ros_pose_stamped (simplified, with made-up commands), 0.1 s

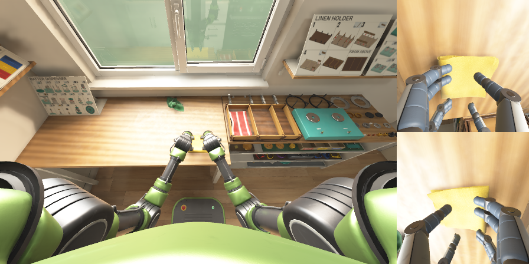R 518 -45 831, 18 12 -98, -98 3 -17, 40, tips 0 -29 145, 12 28 146, -12 28 146. L 516 52 829, 17 -12 -98, 99 1 17, 40, tips 0 29 145, 12 -28 147, -12 -28 147. Base. Head 0 58. Camera 101 0 1651, 53 0 -85, 0 -100 0
right_pose: {position: {x: 0.5178, y: -0.0451, z: 0.8306}, orientation: {x: -0.697, y: 0.709, z: -0.019, w: 0.105}}
right_gripper: {position: 0.0403}
right_thumb: {thumb_x: 0.0000, thumb_y: -0.0294, thumb_z: 0.1453}
right_index: {index_x: 0.0115, index_y: 0.0279, index_z: 0.1463}
right_middle: {middle_x: -0.0115, middle_y: 0.0281, middle_z: 0.1465}
left_pose: {position: {x: 0.5155, y: 0.0518, z: 0.8293}, orientation: {x: 0.702, y: 0.704, z: 0.017, w: 0.104}}
left_gripper: {position: 0.0402}
left_thumb: {thumb_x: 0.0000, thumb_y: 0.0292, thumb_z: 0.1454}
left_index: {index_x: 0.0115, index_y: -0.0279, index_z: 0.1471}
left_middle: {middle_x: -0.0115, middle_y: -0.0284, middle_z: 0.1469}
base: {forward: 0.0000, left: 0.0000, turn_left: 0.000}
head: {pan: -0.001, tilt: 1.013}

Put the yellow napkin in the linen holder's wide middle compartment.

right_pose: {position: {x: 0.5202, y: -0.0445, z: 0.8307}, orientation: {x: -0.698, y: 0.709, z: -0.015, w: 0.100}}
right_gripper: {position: 0.0447}
right_thumb: {thumb_x: 0.0000, thumb_y: -0.0338, thumb_z: 0.1452}
right_index: {index_x: 0.0115, index_y: 0.0325, index_z: 0.1464}
right_middle: {middle_x: -0.0115, middle_y: 0.0325, middle_z: 0.1465}
left_pose: {position: {x: 0.5179, y: 0.0519, z: 0.8294}, orientation: {x: 0.702, y: 0.705, z: 0.012, w: 0.099}}
left_gripper: {position: 0.0442}
left_thumb: {thumb_x: 0.0000, thumb_y: 0.0331, thumb_z: 0.1454}
left_index: {index_x: 0.0115, index_y: -0.0319, index_z: 0.1471}
left_middle: {middle_x: -0.0115, middle_y: -0.0324, middle_z: 0.1469}
base: {forward: 0.0001, left: 0.0000, turn_left: 0.000}
